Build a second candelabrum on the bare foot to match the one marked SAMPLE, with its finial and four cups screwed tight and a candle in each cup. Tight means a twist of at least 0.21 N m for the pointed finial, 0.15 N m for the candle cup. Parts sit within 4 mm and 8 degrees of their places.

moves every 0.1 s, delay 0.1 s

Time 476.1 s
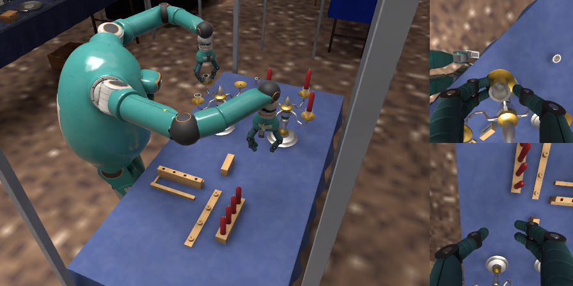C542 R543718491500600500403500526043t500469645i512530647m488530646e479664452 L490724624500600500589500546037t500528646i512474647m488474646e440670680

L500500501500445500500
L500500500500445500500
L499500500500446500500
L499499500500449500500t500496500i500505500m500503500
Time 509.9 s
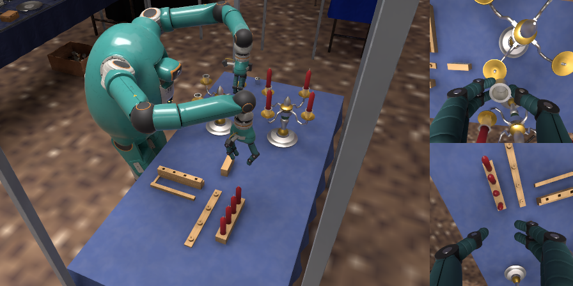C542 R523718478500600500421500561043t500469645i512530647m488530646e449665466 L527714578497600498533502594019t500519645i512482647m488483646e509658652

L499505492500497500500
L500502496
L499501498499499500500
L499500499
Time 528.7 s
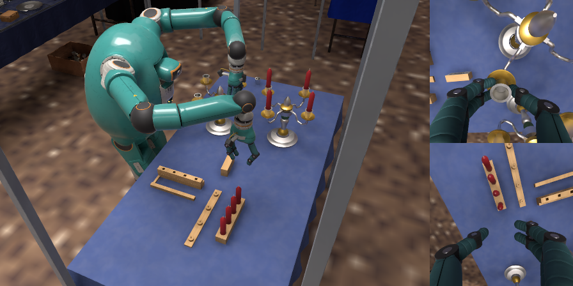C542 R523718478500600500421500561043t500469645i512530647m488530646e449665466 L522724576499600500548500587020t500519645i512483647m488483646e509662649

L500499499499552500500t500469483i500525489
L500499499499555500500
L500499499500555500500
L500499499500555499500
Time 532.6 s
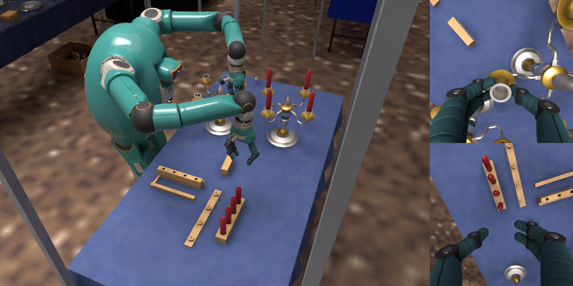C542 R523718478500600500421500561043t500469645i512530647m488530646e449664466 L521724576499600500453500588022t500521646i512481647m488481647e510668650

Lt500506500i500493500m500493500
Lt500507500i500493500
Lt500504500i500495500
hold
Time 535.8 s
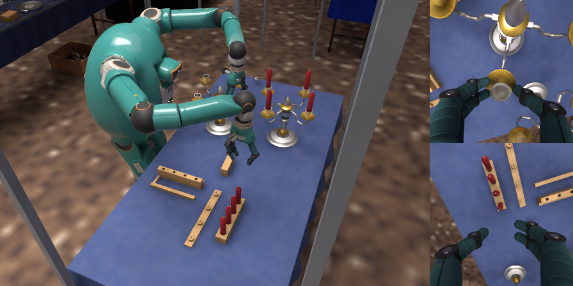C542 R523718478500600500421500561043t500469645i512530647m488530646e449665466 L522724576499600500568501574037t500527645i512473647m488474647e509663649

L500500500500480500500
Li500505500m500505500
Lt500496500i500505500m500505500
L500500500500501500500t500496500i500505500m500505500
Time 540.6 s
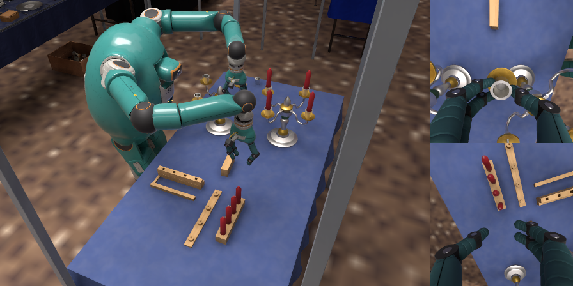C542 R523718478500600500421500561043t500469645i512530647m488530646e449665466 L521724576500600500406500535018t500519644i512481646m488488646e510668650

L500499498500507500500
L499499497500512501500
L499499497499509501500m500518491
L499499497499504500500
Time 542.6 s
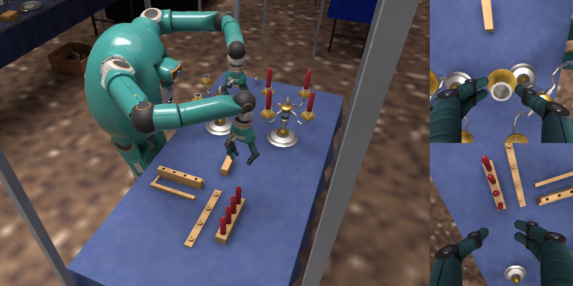C542 R523718478500600500421500561043t500469645i512530647m488530646e449665466 L521724576499600499411500546045t500532645i512470647m488469647e510668649

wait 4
L500501500
hold
hold
hold
L500493500
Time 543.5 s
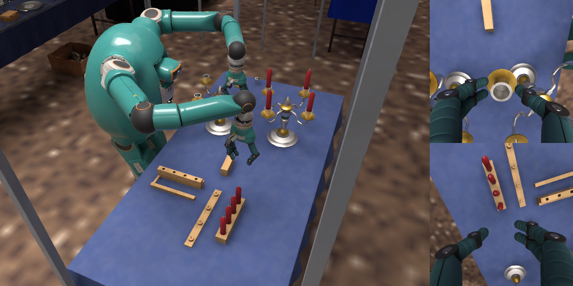C542 R523718478500600500421500561043t500469645i512530647m488530646e449665466 L521724576499600499411500546045t500532645i512470647m488470647e510668649

L500484501
L501475501
L501470500
L501473500
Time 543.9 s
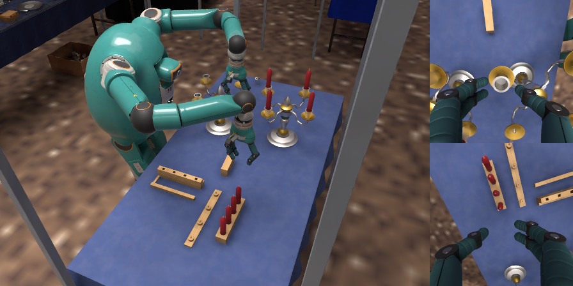C542 R523718478500600500421500561043t500469645i512530647m488530646e449665466 L521716576499600499411500546045t500532645i512470647m488470647e510665650

L500480500500496500500
L500490501501477500500
L500496501501457500500
L500500500500447500500
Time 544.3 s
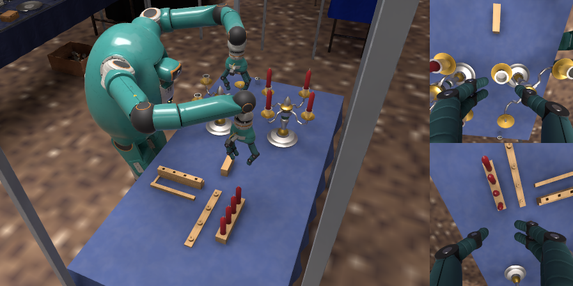C542 R523718478500600500421500561043t500469645i512530647m488530646e449665466 L521709576500600500406500533045t500532645i512470647m488470647e509660649

L500500499500445500500
L500500500500444501500
L499500500500444500500
L499500500501444500500
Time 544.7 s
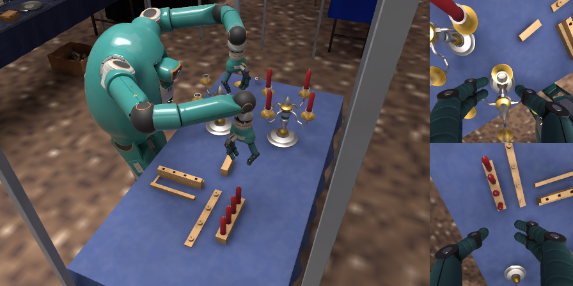C542 R523718478500600500421500561043t500469645i512530647m488530646e449665466 L521709576499600499411499454045t500532645i512470647m488470647e509658649

L500500500500448500500t500503500i500496500m500496500
L502499505500466500500
L504498514500484500500
L508497526500489500500
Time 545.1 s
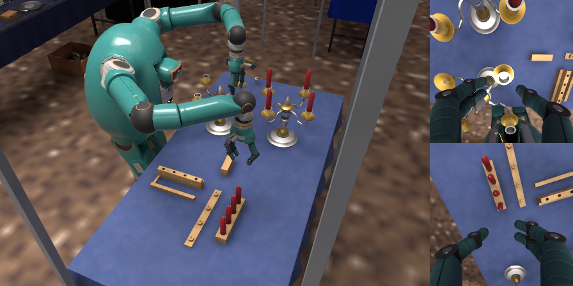C542 R523718478500600500421500561043t500469645i512530647m488530646e449665466 L521709576500600500462500408049t500533645i512468647m488468647e509657650

L513497536500487500500
L515496545500484500500
L515495549500483501500e494494543
L515495551500483501500
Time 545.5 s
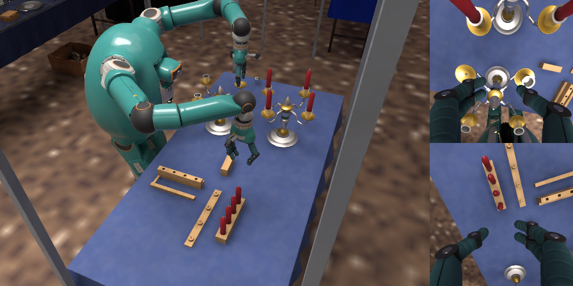C542 R523718478500600500421500561043t500469645i512530647m488530646e449665466 L527707594500600499484499401051t500534645i512467647m488466647e508656664

L515496551501482500500
L517499552501482500500
L518500552501482500500
L518500551500482500500
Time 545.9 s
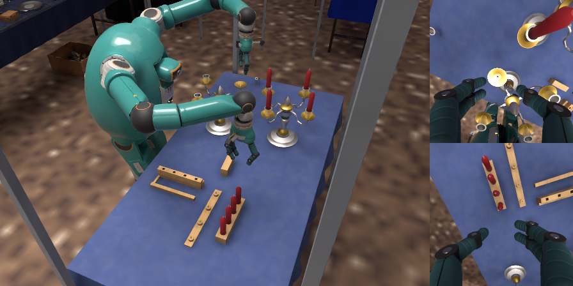C542 R523718478500600500421500561043t500469645i512530647m488530646e449665466 L534706616500600499511499401051t500534645i512467647m488466647e504654682

L517500550500482500500
L517501551500482500500
L517501552501482500500
L517501552501482500500
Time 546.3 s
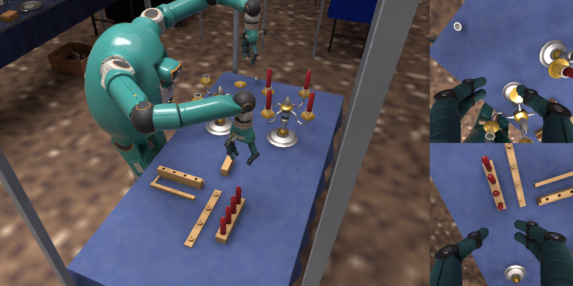C542 R523718478501600500421500561043t500469645i512530647m488530646e449665466 L541706639500600499538499408051t500534645i512467647m488466647e497655697

L516503551501482500500
L516505549500482500500
L516509547500482500500e488500515
L514520541500482500500
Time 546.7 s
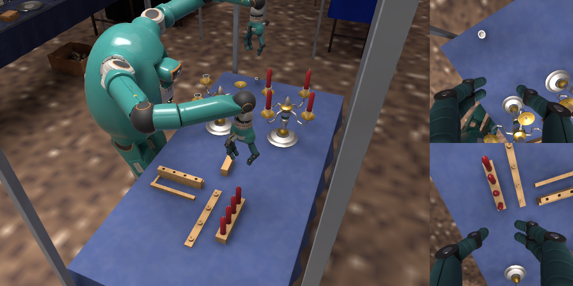C542 R523718478500600500421500561043t500469645i512530647m488530646e449665466 L548708661500600499562500421051t500534645i512467647m488466647e490656706

L512531535501482500500
L509538531501482499500
L508543529501482499500
L508546527500482500500
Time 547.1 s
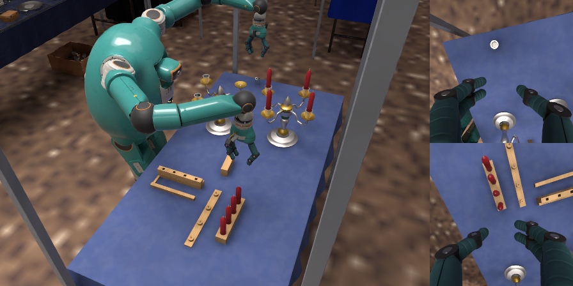C542 R523718478500600500421500561043t500469645i512530647m488530646e449665466 L553722676500600500581500441051t500534645i512467647m488466647e487659711

L510547526500482500500
L511544525500483499500
L510541524500484499500
L507536521500486500500
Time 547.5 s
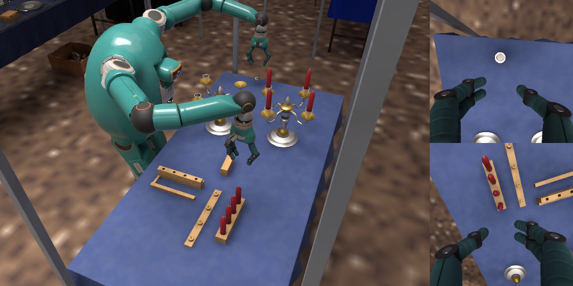C542 R523718478500600500421500561043t500469645i512530647m488530646e449665466 L557742688500600499593500464051t500534645i512467647m488466647e488668711

L505531518501488500500
L504524515501490499500
L503519512500492499500
L502513508500495500500
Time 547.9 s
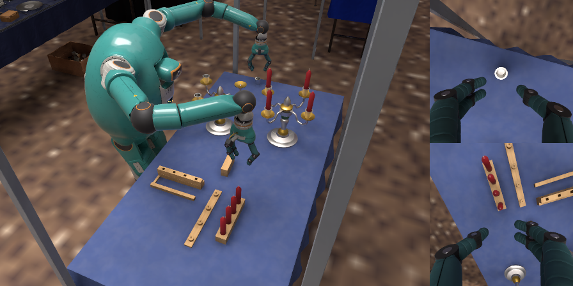C542 R523718478500600500421500561043t500469645i512530647m488530646e449665466 L560754695500600500598500481051t500534645i512467647m488466647e489675710

L501508504500497500500
L501504502
hold
hold
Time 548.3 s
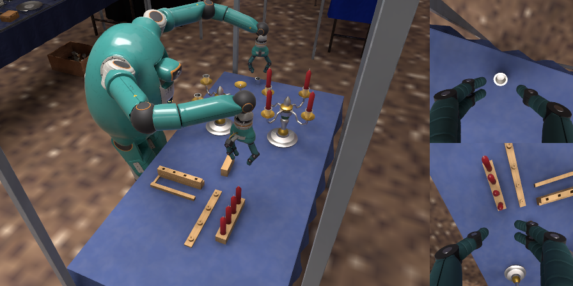C542 R523718478500600500421500561043t500469645i512530647m488530646e449665466 L560758697500600500599500485051t500534645i512467647m488466647e489677709

L500500500
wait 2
L500505500
L499511500
L499519499
L500523498500499500500
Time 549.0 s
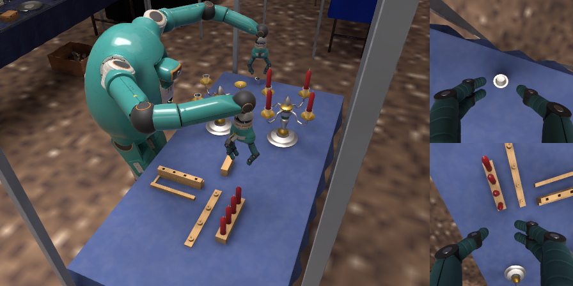C542 R523718478500600500421500561043t500469645i512530647m488530646e449665466 L560760697500600500599500485051t500534645i512467647m488466647e490679709

L500523498
L500519499
L501515499
L500511500
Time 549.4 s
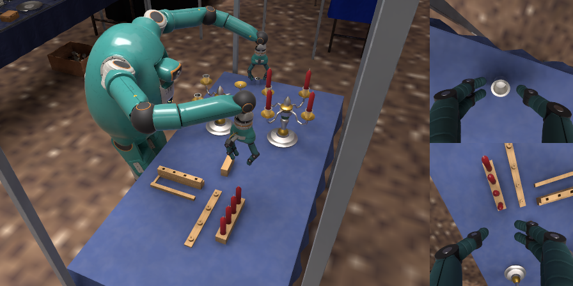C542 R523718478500600500421500561043t500469645i512530647m488530646e449665466 L560770696500600500599500486051t500534645i512467647m488466647e491684707

L500508499
L500504500
hold
hold
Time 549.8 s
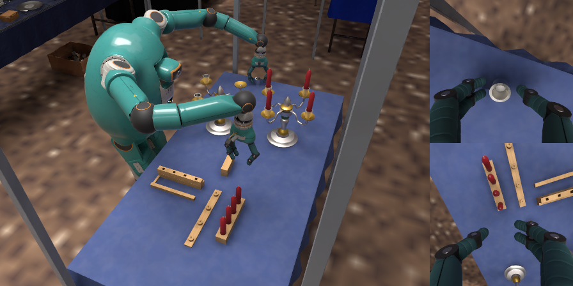C542 R523718478500600500421500561043t500469645i512530647m488530646e449665466 L560773696500600500599500486051t500534645i512467647m488466647e491686706

Lt500496500i500504500m500504500
Li500505500m500505500
Lt500496500i500505500m500505500
Lt500496500i500505500m500505500
Lt500496500i500505500m500505500
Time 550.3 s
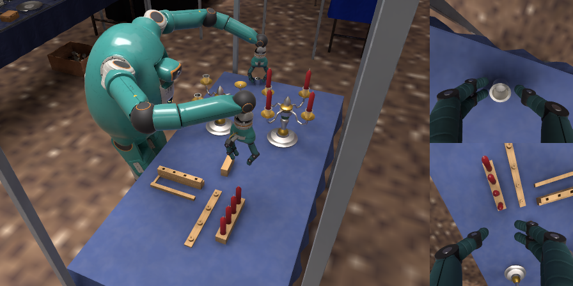C542 R523718478500600500421500561043t500469645i512530647m488530646e449665466 L560773696500600500599500486043t500531645i512471647m488470647e491686706

Lt500496500i500505500m500505500
Lt500496500i500505500m500505500
Lt500496500i500505500m500505500
Lt500496500i500505500m500505500
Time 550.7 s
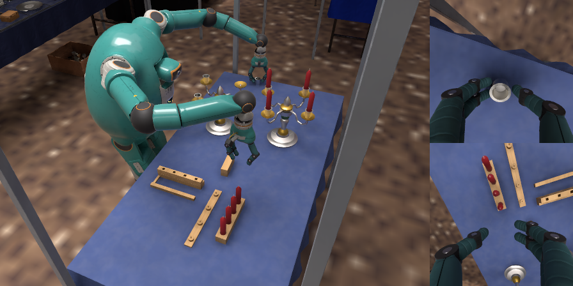C542 R523718478500600500421500561043t500469645i512530647m488530646e449665466 L560773696500600500599500486033t500526645i512477647m488476647e491686706

Lt500496500i500505500m500505500
Lt500496500i500505500m500505500
Lt500496500i500505500m500505500
Lt500501500i500501500m500501500
Lt500491497i500507497m500507497
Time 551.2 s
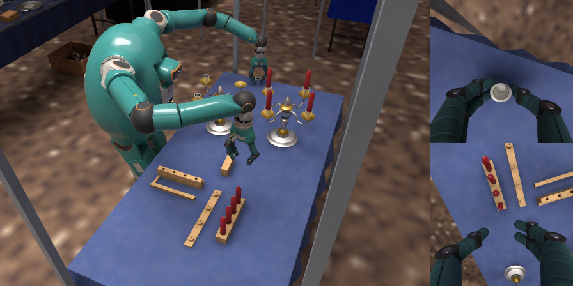C542 R523718478500600500421500561043t500469645i512530647m488530646e449665466 L560773696500600500599500486023t500522645i512481647m488481647e491686706

Lt500482492i500514494m500514494
Lt500475489i500519492m500519492
hold
hold
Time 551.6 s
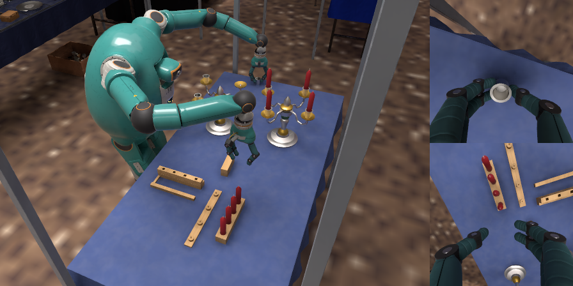C542 R523718478500600500421500561043t500469645i512530647m488530646e449665466 L560773696500600500599500486020t500520644i512483646m488483646e491686706

Li500519493
L500499500
L500498500
L500494500
L500490500
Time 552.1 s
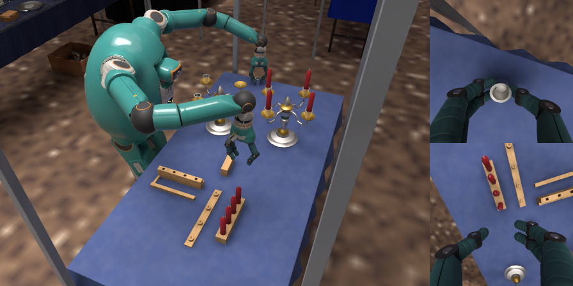C542 R523718478500600500421500561043t500469645i512530647m488530646e449665466 L560772696500600500599500486020t500519644i512483646m488483646e491686706

L501486500
L500484500
L500486500
L500490501
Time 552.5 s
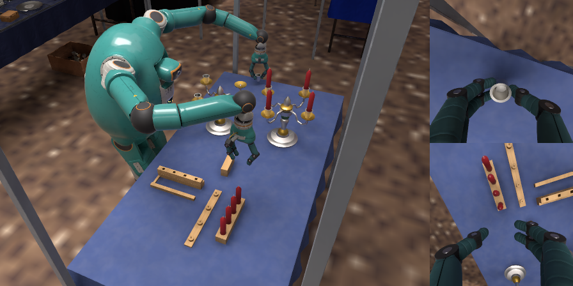C542 R523718478500600500421500561043t500469645i512530647m488530646e449665466 L560766696500600500599500486020t500519644i512483646m488483646e491683707

L500495500
L500497500
hold
hold
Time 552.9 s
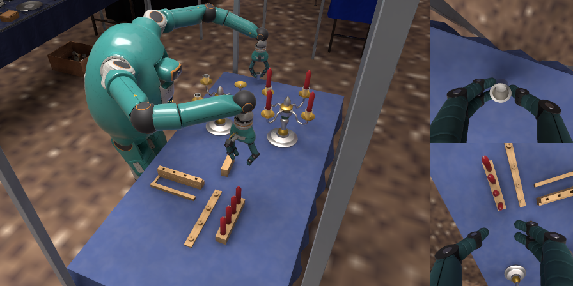C542 R523718478500600500421500561043t500469645i512530647m488530646e449665466 L560764696500600500599500486020t500519644i512483646m488483646e490681708

hold
L498490496501497500500
L497478491501493500500
L496464487500488500500e496476506
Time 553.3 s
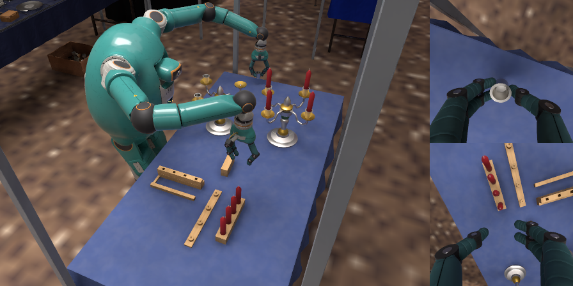C542 R523718478500600500421500561043t500469645i512530647m488530646e449665466 L560761695500600501599500489019t500519644i512483646m488483646e490680708

L494454484499485500500
L494449483500483501500
L495448483500482501500
L495447483500482501500
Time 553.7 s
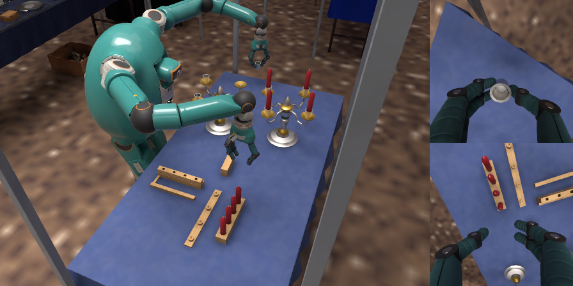C542 R523718478500600500421500561043t500469645i512530647m488530646e449665466 L557742688500600500599500512019t500519644i512483646m488483646e488669711

L494447482499482501500
L493447481499482501500
L493449480500482501500
L492458475500482501500
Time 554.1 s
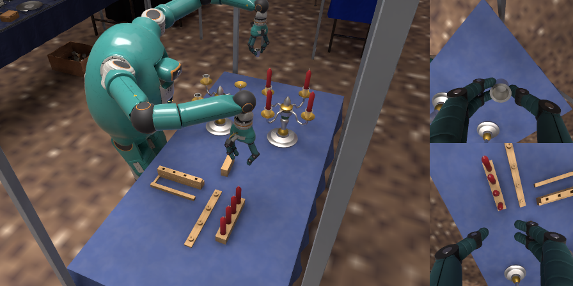C542 R523718478500600500421500561043t500469645i512530647m488530646e449665466 L555718681499600500592501539019t500519644i512483646m488483646e487660711

L491469467500482500500
L488482459500482500500e506488489
L486491454500482501500
L484497449499482501500
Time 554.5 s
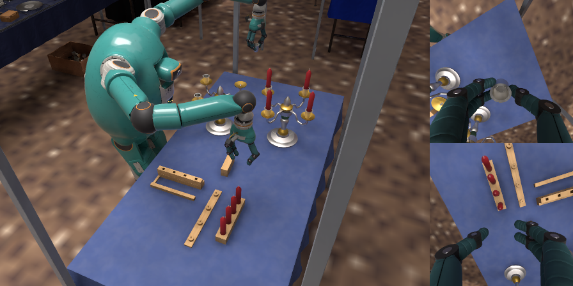C542 R523718478501600500421500561043t500469645i512530647m488530646e449665466 L550707665499600500578501562019t500519644i512483646m488483646e488653708

L483502448499482501500
L482502447500482500500
L482503448500482500500
L484507451499483501500
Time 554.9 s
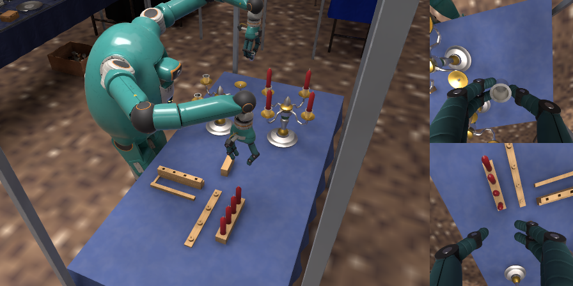C542 R523718478500600500421500561043t500469645i512530647m488530646e449664467 L544707645499600499562501579019t500519644i512483646m488483646e493652701

L486510454499484501500
L488513460500486500500
L490514466500488500500
L491511474499490501500e508500484
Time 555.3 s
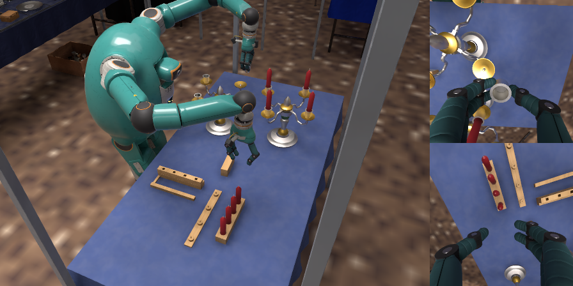C542 R523718478500600500421500561043t500469645i512530647m488530646e449664467 L538711625499600499541501591019t500519644i512483646m488483646e500653690

L492507480499492500500
L495504486500495500500
L497502493500498500500
L499502497499499500500
